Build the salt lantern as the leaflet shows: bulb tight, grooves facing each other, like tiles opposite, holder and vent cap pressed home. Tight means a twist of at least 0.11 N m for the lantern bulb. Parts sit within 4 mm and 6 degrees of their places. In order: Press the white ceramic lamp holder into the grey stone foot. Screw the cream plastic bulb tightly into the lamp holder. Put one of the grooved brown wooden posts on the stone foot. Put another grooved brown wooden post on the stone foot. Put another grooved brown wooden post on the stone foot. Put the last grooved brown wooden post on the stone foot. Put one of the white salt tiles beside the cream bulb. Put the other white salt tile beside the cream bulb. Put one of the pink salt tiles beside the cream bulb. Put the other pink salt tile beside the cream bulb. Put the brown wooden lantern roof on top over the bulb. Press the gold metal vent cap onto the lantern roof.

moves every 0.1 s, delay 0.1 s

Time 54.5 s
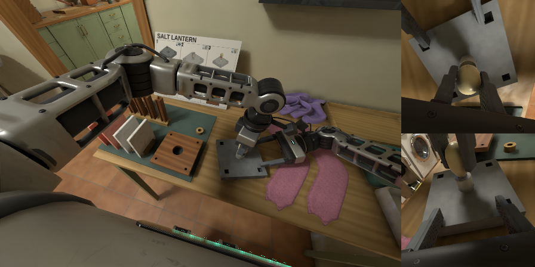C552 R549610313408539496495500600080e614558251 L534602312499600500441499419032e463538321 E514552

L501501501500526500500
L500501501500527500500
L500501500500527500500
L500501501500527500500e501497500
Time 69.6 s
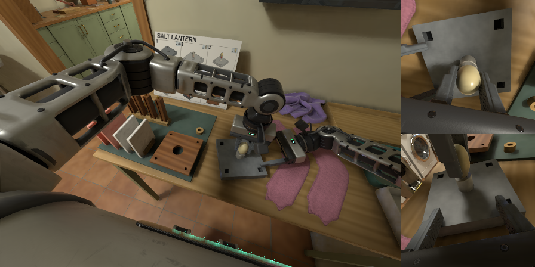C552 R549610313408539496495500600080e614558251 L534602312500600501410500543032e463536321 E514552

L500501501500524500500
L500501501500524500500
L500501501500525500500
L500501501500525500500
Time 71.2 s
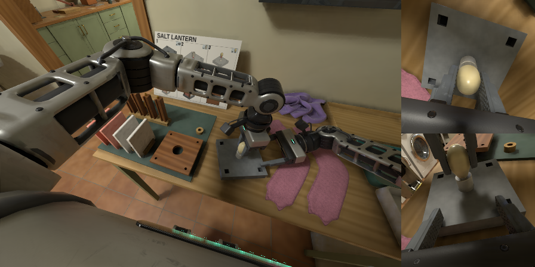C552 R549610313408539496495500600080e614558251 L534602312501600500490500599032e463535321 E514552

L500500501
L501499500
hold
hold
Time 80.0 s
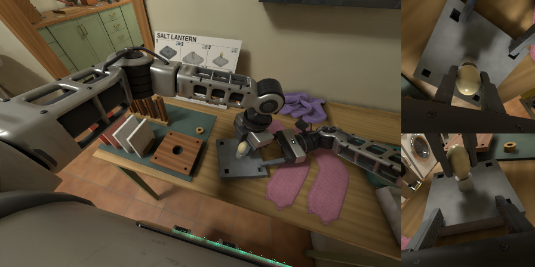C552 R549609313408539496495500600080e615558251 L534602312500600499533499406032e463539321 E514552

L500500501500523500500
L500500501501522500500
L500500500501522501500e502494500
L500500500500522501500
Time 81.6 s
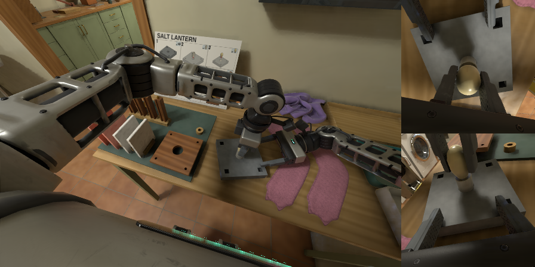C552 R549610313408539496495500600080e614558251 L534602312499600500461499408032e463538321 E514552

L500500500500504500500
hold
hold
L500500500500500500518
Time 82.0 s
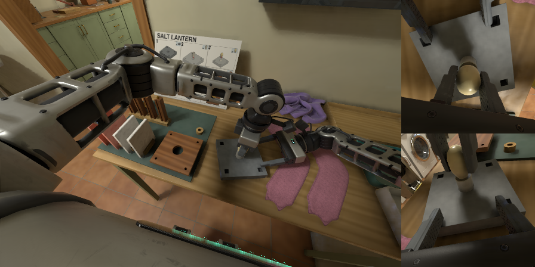C552 R549610313408539496495500600080e614558251 L534602312499600499456499410032e463538321 E514552

hold
hold
hold
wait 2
R501502499500500498530 L500496501
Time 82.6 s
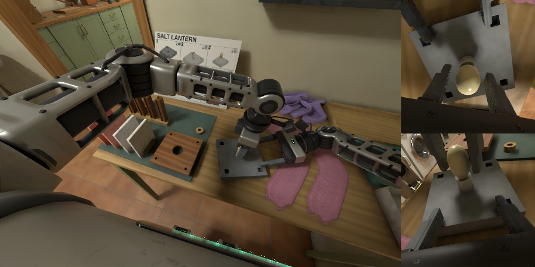C552 R549610313408539496495500600080e614558251 L534602312500600500456499410050e463538321 E514552

R502499499 L500491501
R503493499 L501483500
R505487501500500501500 L500476500
R511484500500500504500 L499469501500499500500
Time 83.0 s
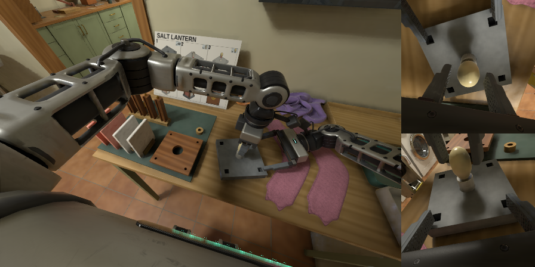C552 R550608312409540496495500600110e615557250 L534597312500600499456499410050e463536321 E514552

R515483500500500507500 L497467502e496480502
R517483501500500509500 L489473507500499500500
R518483502499500509500 L479482512
R519484502499500509500 L473490516500499500500
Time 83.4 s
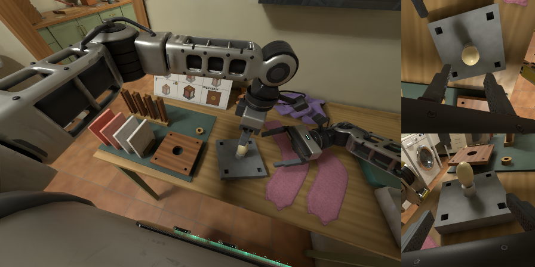C552 R556601313405530496495500600110e616556249 L530584314500600500458500409050e460529322 E514552

R519483502500500509500 L470495519
R520483502500500509500 L468496519500499501500
R520483502499500509500 L466495519
R520484501499500509500 L466496520500499500500
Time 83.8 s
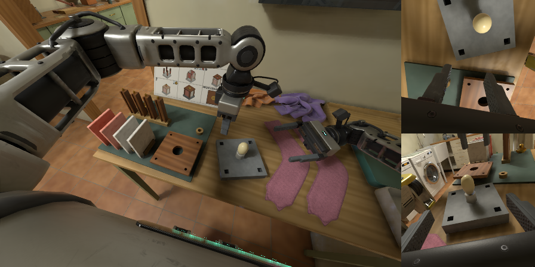C552 R566593313402517496496500600110e616556249 L516581322499600500459500409050e446528324 E514552

R519484501500500509500 L467497520500498500500e468495497
R518486502500500508500 L466497519
R515489502500500507500 L466496518
R510492502500500504500 L466497518500499500500
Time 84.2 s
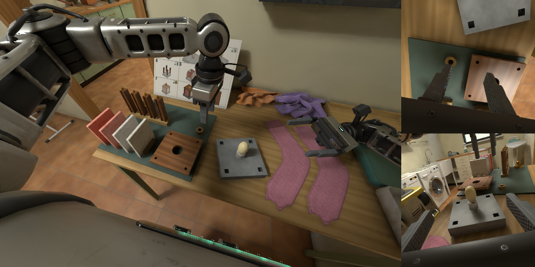C552 R574585314400504496496500600110e615557250 L501579331500600500461500408050e431526323 E514552

R505496501499500502500 L467498519
R502498501 L469499521500499501500
R501500500500500501500 L470499522500498501500
R501500500 L469497520
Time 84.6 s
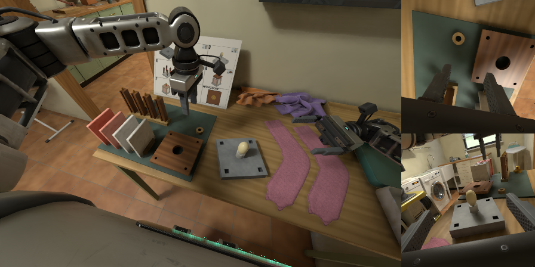C552 R576584314400501496496500600110e615557251 L487578340499600500462499407050e420526320 E514552

R500500500 L467496518500499500500
L467496519500499500500e480496490
L468496520500499500500
L469495520
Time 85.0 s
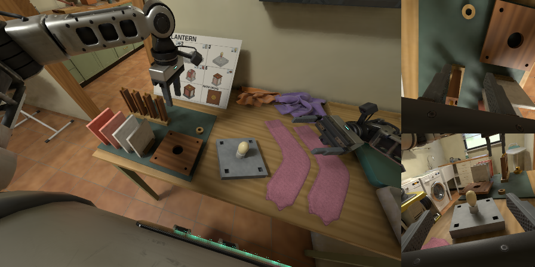C552 R576583314400501496496500600110e615557251 L473576349500600500464499407050e410525315 E514552

L469495520500499500500
L472501518500498500500
L478509513
L486516508
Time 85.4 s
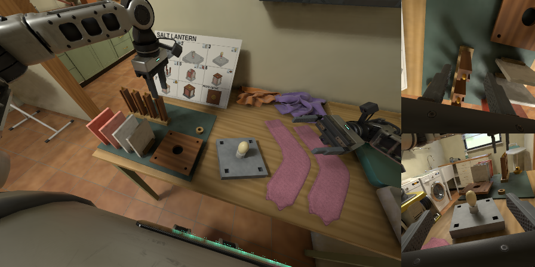C552 R576583314400501496496500600110e615557251 L460576357500600499466499406050e404525312 E514552

L493520504
L497517501
L499512500
L500506500
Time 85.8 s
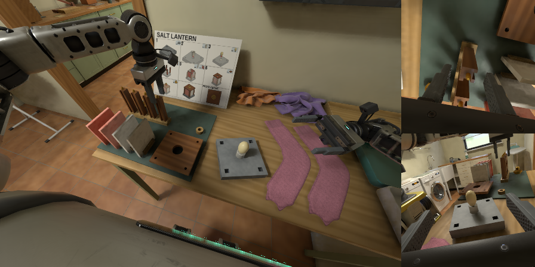C552 R576583314400501496496500600110e615557251 L457583358500600499466499406050e403529311 E514552

hold
hold
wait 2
L500502500500500500490
L500505500
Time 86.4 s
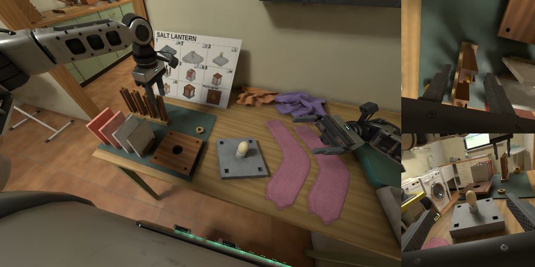C552 R576583314400501496496500600110e615557251 L457584358500600499466499406050e403529311 E514552

L500510500
L501514500
L500515501e501501501
L499513502e502501501
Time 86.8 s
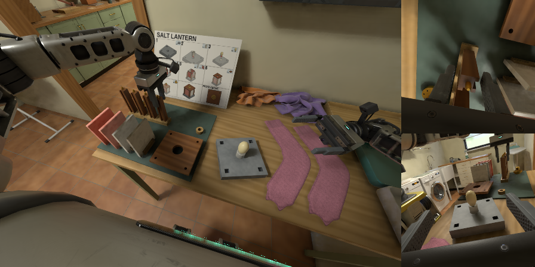C552 R576583314400501496496500600110e615557251 L457589358500600499466499406040e403531311 E514552

L498509502
L499507501
hold
L500501500
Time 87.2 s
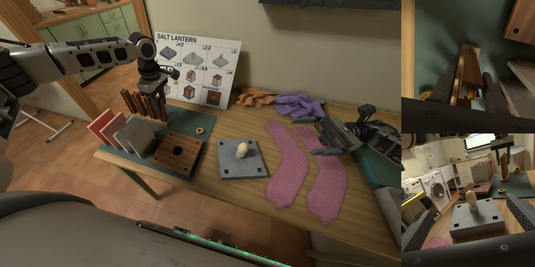C552 R576585314400501496496500600110e614558252 L457594359500600499466499406040e403533311 E514552

hold
hold
L500500500500500500460
hold
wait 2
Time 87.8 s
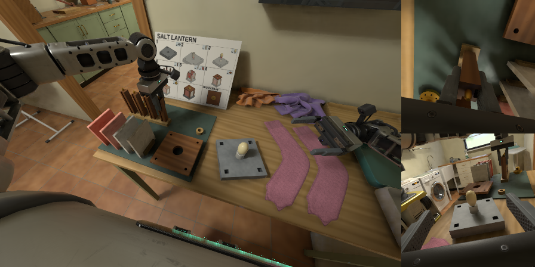C552 R576584314400501496496500600110e614558252 L456594359500600499466499406024e403533311 E514552

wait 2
L500498500
L501497500
L501495500
L500492500
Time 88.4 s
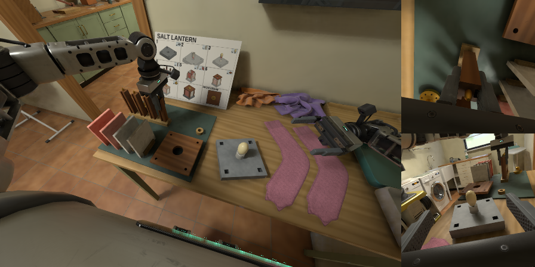C552 R576584314400501496496500600110e614558252 L457593359500600499466499406024e403533311 E514552

L500489500
L500487501
L500485501
L502484499
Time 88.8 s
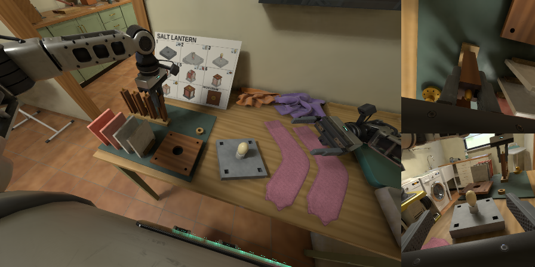C552 R576584314400501496496500600110e614558252 L457589359500600499466499406024e403531311 E514552

L508483496
L515484494500499501500
L521489491500496501500
L524494489500491500500
